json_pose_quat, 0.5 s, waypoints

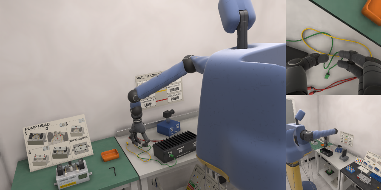R 785 70 54, 0 0 -100, 98 21 0, 24, tips 0 -24 159, 15 23 160, -15 22 160. Base. Camera -505 833 860, 81 -52 -29, -56 -82 -11
{"arm": {"position": [0.785, 0.070, 0.054], "rotation": [0.003, 0.628, 0.778, -0.001], "gripper": 0.024, "thumb": [0.000, -0.024, 0.159], "index": [0.015, 0.023, 0.160], "middle": [-0.015, 0.022, 0.160]}, "base": [0.000, 0.000, 0.000]}

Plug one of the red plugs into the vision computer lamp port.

{"arm": {"position": [0.778, 0.041, 0.076], "rotation": [0.003, 0.346, 0.938, 0.002]}}
